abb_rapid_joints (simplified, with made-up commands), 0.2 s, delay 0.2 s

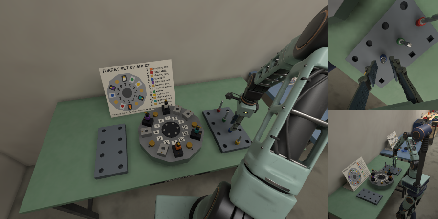R joints 33 42 9 104 -10 36 -91, 473 -215 68, 0 0 -100, 96 -29 0, 36. Torso joints 441. Base. Camera -3 138 724, 65 2 -76, 3 -100 0
MoveAbsJ [33.0,41.5,9.2,103.6,-10.2,35.7,-91.2], v10, fine, tool0;
g_MoveTo 35.5;
Set_torso [440.6];
Set_base [0.0,0.0,0.0];

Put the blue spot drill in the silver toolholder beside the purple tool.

MoveAbsJ [32.3,46.1,8.2,103.2,-11.2,31.4,-90.4], v100, fine, tool0;
Set_base [-0.2,0.0,0.0];
